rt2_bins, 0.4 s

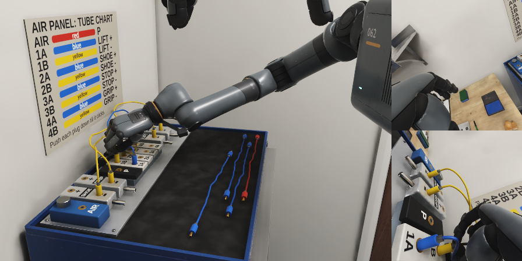R 691 -220 63, 58 -13 -81, 62 71 33, 0, tips 15 39 106, 24 52 107, 6 44 66, -13 40 58. L 417 333 442, 1 0 -100, -100 0 -1, 96, tips 17 13 122, 29 -106 123, 6 -107 125, -18 -107 121. Base. Camera 460 652 453, 1 -94 -35, -100 -1 0

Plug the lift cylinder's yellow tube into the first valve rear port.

0 127 128 131 128 128 128 255 128 128 128 128 128 128 128 129 126 128 129 128 128 128 128 128 128 128 0 128 128 128 128 128 128 128 128 128 128 128 128 128 128 128
